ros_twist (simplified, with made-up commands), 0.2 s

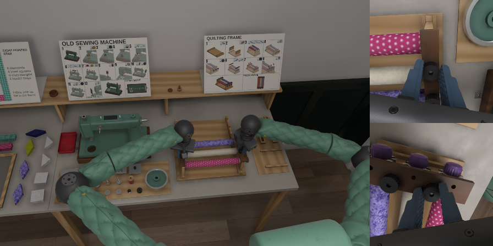R 721 -114 143, 1 0 -100, -89 -46 -1, 23. L 717 186 141, 0 1 -100, 27 96 1, 24. Base. Camera -58 310 1391, 61 -10 -78, -11 -99 4

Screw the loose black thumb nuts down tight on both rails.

right_twist: {linear: {x: -0.004, y: 0.002, z: 0.005}, angular: {x: 0.00, y: -0.03, z: -0.31}}
right_gripper: {position: 0.015}
left_twist: {linear: {x: 0.003, y: 0.001, z: 0.000}, angular: {x: 0.01, y: 0.03, z: -0.32}}
left_gripper: {position: 0.015}
cmd_vel: {linear: {x: 0.000, y: 0.000}, angular: {z: 0.00}}
